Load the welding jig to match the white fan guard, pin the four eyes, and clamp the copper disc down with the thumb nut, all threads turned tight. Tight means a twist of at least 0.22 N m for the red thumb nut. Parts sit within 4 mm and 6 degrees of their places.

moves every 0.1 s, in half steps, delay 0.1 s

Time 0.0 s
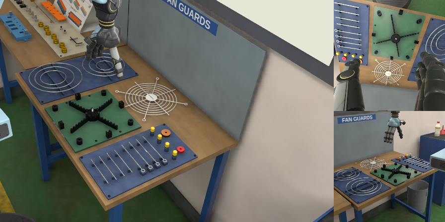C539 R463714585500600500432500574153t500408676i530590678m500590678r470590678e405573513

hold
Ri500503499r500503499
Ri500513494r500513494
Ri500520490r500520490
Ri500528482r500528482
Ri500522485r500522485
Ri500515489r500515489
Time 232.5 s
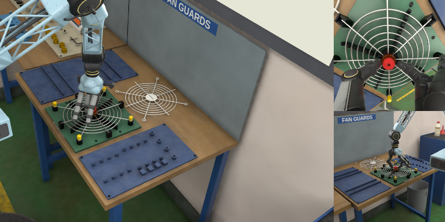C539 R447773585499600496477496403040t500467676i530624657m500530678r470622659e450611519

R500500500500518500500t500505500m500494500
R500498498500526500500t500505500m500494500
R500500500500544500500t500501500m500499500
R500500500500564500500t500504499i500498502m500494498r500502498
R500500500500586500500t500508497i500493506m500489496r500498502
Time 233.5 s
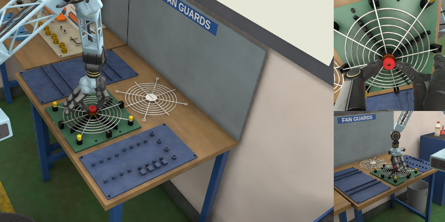C539 R447774585496600499401496484029t500472676i530614665m500524678r470611668e440603530

R500498500500618498500i500492505r500492505
R498498500500618498500i500492505
R498498500498616500500i500492505r500493504
R498498500500616500500i500492505
R500498500500618500500
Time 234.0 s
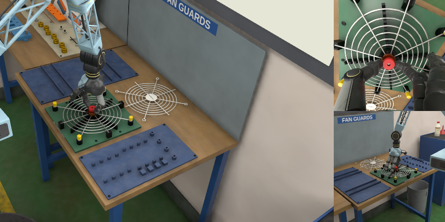C539 R447774585497600503436496577029t500472676i530603673m500523678r470602673e428599540

R498498500500618500500i500496502r500497501
R498498500498618500500
R498498500498616500500r500497501
R498498501500616500500t500511497i500499500r500496501
R498498501500618500500
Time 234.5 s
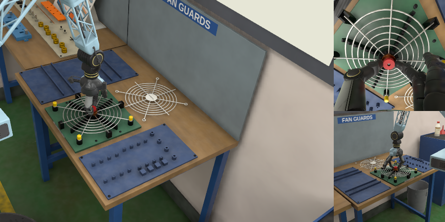C539 R447774585501600504535496594029t500472676i530597676m500523678r470597675e417597551

R498498501500618500500i500498500r500498501
R497498503498618500500
R498498501498618500500
R500498502500616500500e438512558
R499498504500616500500
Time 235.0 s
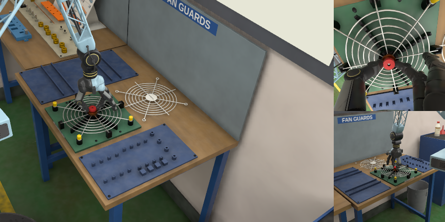C539 R447774585504600500600496507029t500472676i530595676m500524678r470595676e404598564

R499498504500616500500
R499498504498616500500
R499498504498614500500
R499498504498612500500
R500498502500608498500
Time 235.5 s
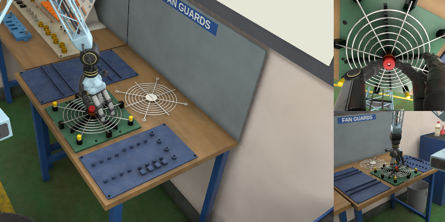C539 R447774585502600497566496425029t500473676i530595676m500524678r470595676e389604578

R500498502500606498500
R500498502500604500500
R501498502500602500500
R501498502500602500500
R500498502500602500500
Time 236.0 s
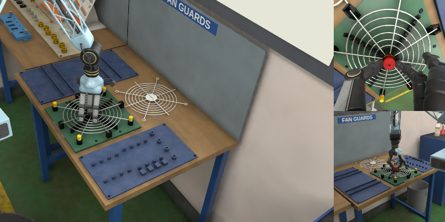C539 R447774585499600496479496402029t500473676i530595676m500525678r470595676e379612587

R500498502500600502500
R500498502500598500500e471530526
R500498502500598500500
R500498502500598500500
R500498502502588500500e481524518
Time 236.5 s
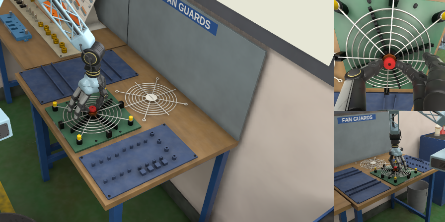C539 R447774585497600498407496463029t500473676i530595676m500525678r470595676e372619593

R498498500502554500500
R498498501500520500500
hold
hold
Rt500509497
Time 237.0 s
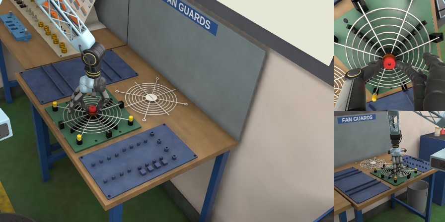C539 R447774585497600499401497487029t500473676i530595676m500525678r470595676e370621595

R498498501500496502500t500504499m500492498
R498498501500494502500t500499500m500500501
R500498502500492500500m500501500
R498500500500490500500
R499500498500484500500t500499500m500501499
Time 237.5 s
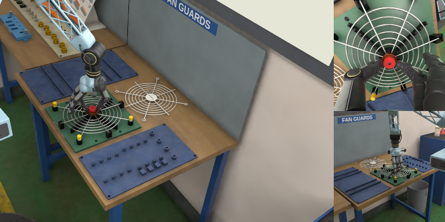C539 R447774585496600499402496482032t500472676i530595676m500526679r470595676e370620594

R499502498500476502500t500498500i500502499m500502500r500502499
R498500500500458500500t500494500i500505498m500506500r500505497
R500500500500440500500t500493500i500515492m500506500r500516491
R500500498500420500500t500495500i500517491r500517490
R500500498500406500500i500516490m500502499r500516490e521478481
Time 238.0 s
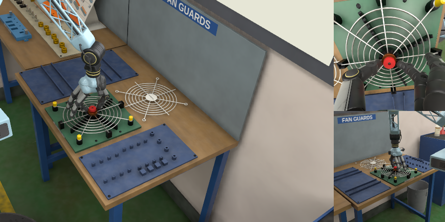C539 R447774585497600498418496443044t500466676i530607670m500532679r470607670e374617592

R500500500500400500500i500514490r500513491
R498500500500400500500i500512491r500510493
R500500500500400500500i500509493r500508494
R500498498500398500500r500506495
R500498498500398500500
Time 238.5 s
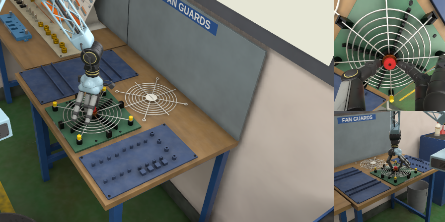C539 R447774585500600496502496400045t500465676i530623658m500533678r470623658e381610585

R500500500500396500500i500501499
R500500500500396500500i500502498
R500500500500396500500
R500498500500394500500e544474457
R500498500500390500500i500503497
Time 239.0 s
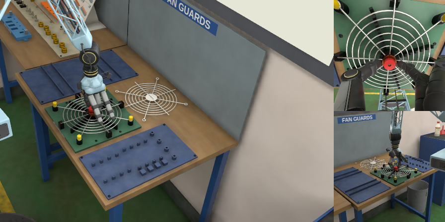C539 R447774585503600497575496434045t500465676i530623659m500533678r470624657e392603575

R500498500500386502500
R499500498500382502500
R500500498501380502500
R500500498502380500500
R502498500502382500500
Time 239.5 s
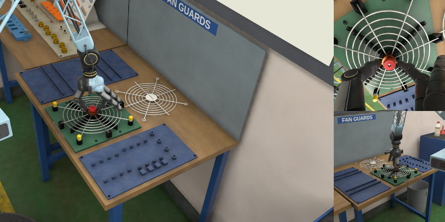C539 R447774585504600501594496532045t500465676i530623659m500533678r470624657e406598562

R500500500500382500500
R500500500500382502500
R499500498500382502500
R500500498500382502500
R500500500501380502500
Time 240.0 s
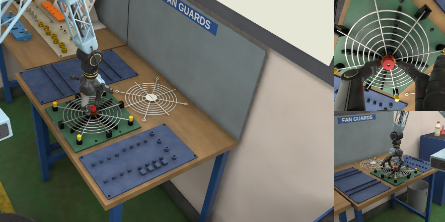C539 R447774585501600503508497600045t500465676i530623659m500533678r470624657e418597550

R500500500501380502500
R500500498502382500500
R499500498500382500500e543510461
R500500500500382500500
R500500500500382502500
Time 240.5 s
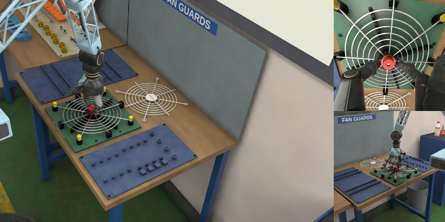C539 R446774585497600502423497564045t500465676i530623659m500533678r470624657e430599539

R500502498500402502500
R502500500502446500500
R500500502
hold
hold
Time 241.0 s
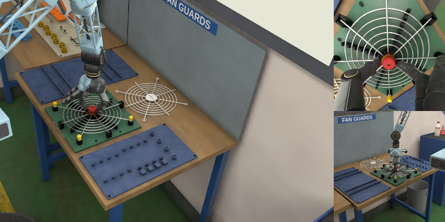C539 R447774585496600501403496524045t500465676i530623659m500533678r470624657e436601533

R500500500500504500500t500502499i500502498m500499500
R500500502500506500500t500506499m500496500
R501500502500508500500t500506500
R501500502500512500500m500496500
R500500500500518500500t500504500m500496500
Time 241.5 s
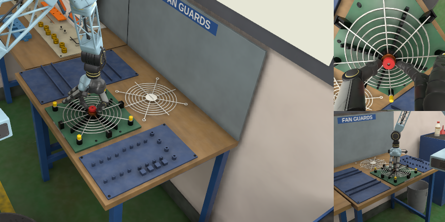C539 R447774585496600502404496529036t500470676i530622660m500529678r470624657e436601534

R500500500500526500500t500505500m500496500
R500500500500544500500t500500499m500496500
R498500500500564500500t500499500m500496500
R498500500498586500500t500499500m500496500
R498500500498600500500t500504499m500495499
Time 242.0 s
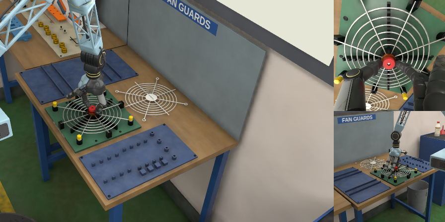C539 R447774585497600503427496568032t500470676i530621660m500524678r470624657e431599539

R500500502500608500500t500514496i500500499m500483494r500495505
R500500500500610500500t500522493i500496503m500472488r500493506
R500500500500612500500t500525491i500493506m500469486r500493506
R498498501500612500500t500525491i500494505m500469485r500490508
R498498501500610498500i500495503m500469485r500493505
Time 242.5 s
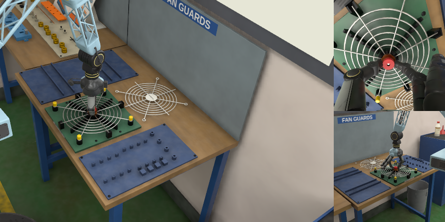C539 R447774585500600504516496599027t500472676i530614666m500521677r470614666e421597549

R498498501500610498500i500496503r500495503e444498550
R497498503500610500500i500497502
R497498503500610500500
R499498504500610500500
R497498505498610500500i500499500m500468485r500504497
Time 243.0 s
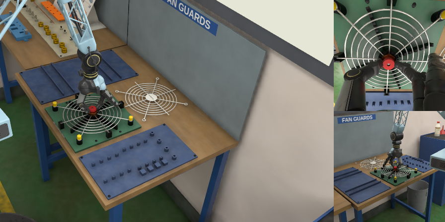C539 R447774585503600502591496542027t500472676i530608670m500522677r470603673e408598560

R499498506498610500500
R499498506500604498500i500497502
R498498508500568498500i500494503
hold
Rt500523491i500497501
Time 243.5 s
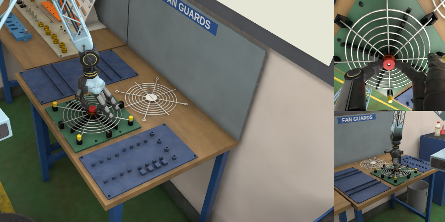C539 R447774585504600499597496474027t500473676i530602673m500522677r470602674e399600569

R500498506i500496502
Ri500496502
R501498504502508500500
R500498502502524500500
R498498500500542500500i500497501
R498498501500554500500
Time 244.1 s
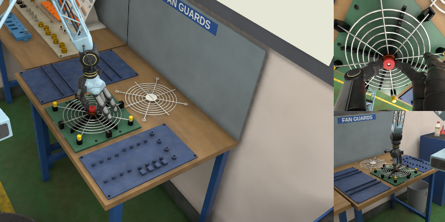C539 R447774584504600498590496456027t500473676i530596676m500523678r470602674e397601571

R500498502500560500500
R500498502500564500500
R500498502500564500500
R500498502500560500500
R501498502500558500500
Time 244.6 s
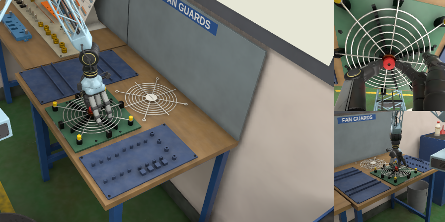C539 R446774584502600497559496419027t500473676i530595676m500523678r470601674e390604577

R503498503500558500500e468518529
R505498503500558500500
R505498503500558500500
R508498502500558498500
R508498502500558498500
